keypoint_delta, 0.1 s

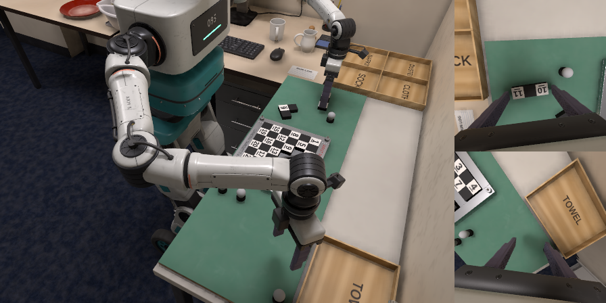R 132 683 355, 0 100 1, 34 1 -94, 76. L 370 741 1007, -1 100 -1, -36 -1 -93, 112. Base. Camera 788, 0 72 69, 100 1 0

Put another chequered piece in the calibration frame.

R491501461510501501490499495 L500500500 B500500500
